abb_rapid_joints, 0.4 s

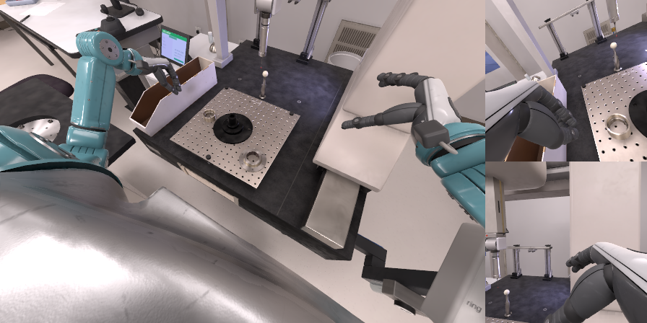R joints 66 41 -56 137 14 -68 103, 515 -37 327, 40 70 -58, 90 -18 40, 96, tips 15 -12 123, 21 106 124, 4 106 125. L joints 12 45 34 105 56 -84 11, 474 510 176, 14 -25 -96, -95 -29 -6, 0, tips 15 -39 124, 21 -54 126, 4 -55 125. Torso joints 230. Camera 158 35 547, 43 26 -86, 52 -85 0
T_ROB_R: MoveAbsJ [65.7,40.6,-56.1,137.0,14.4,-68.0,102.6], vmax, fine, tool0;
T_ROB_R: g_MoveTo 96.0;
T_ROB_R: Set_thumb [15.0,-11.9,123.1];
T_ROB_R: Set_index [21.2,105.6,124.3];
T_ROB_R: Set_middle [4.0,106.1,125.3];
T_ROB_L: MoveAbsJ [12.3,44.6,34.3,105.5,55.8,-83.7,10.9], vmax, fine, tool0;
T_ROB_L: g_MoveTo 0.4;
T_ROB_L: Set_thumb [15.2,-39.0,124.3];
T_ROB_L: Set_index [20.9,-54.0,125.9];
T_ROB_L: Set_middle [4.0,-54.9,125.3];
Set_torso [230.1];

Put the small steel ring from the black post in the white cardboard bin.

T_ROB_L: MoveAbsJ [12.1,40.2,33.6,107.0,51.9,-81.6,17.0], vmax, fine, tool0;
T_ROB_L: g_MoveTo 29.5;
T_ROB_L: Set_thumb [15.1,-21.3,124.3];
T_ROB_L: Set_index [20.9,-70.1,125.7];
T_ROB_L: Set_middle [4.0,-69.1,124.7];
